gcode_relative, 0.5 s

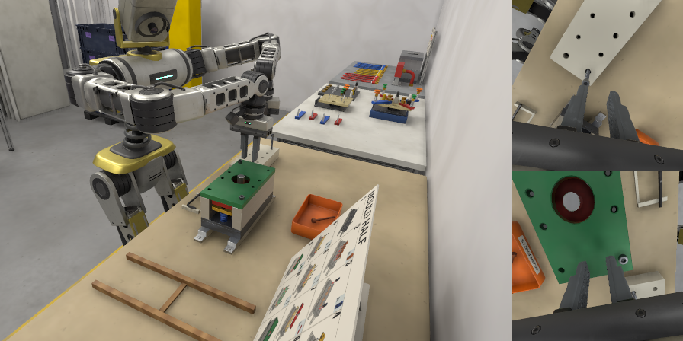R 429 -10 1019, 0 0 -100, -100 -6 0, 23. L 371 168 1019, 0 0 -100, 88 47 0, 26. Base. Camera 832 -778 1436, -39 79 -47, 88 47 6

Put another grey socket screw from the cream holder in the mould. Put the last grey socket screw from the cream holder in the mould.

T1 G91 G1 X-25.1 Y61.0 Z1.7 A0.2 B0.0 C6.8 S22.9
T2 G91 G1 X-7.8 Y55.5 Z1.7 A0.0 B0.0 C52.2 S23.2
